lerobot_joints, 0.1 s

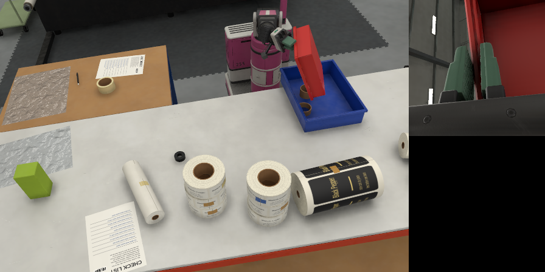R joints 16 114 110 112 76 -40 -134, 777 -115 877, 90 39 17, 1 37 -93, 12. Camera 2072 -584 1772, -68 2 -73, 13 99 -10
{"j1.pos": 15.6, "j2.pos": 113.8, "j3.pos": 109.9, "j4.pos": 111.9, "j5.pos": 75.8, "j6.pos": -39.9, "j7.pos": -134.2, "grip.pos": 12}

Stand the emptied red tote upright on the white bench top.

{"j1.pos": 19.2, "j2.pos": 115.1, "j3.pos": 125.3, "j4.pos": 127.2, "j5.pos": 67.5, "j6.pos": -44.5, "j7.pos": -129.4, "grip.pos": 0}
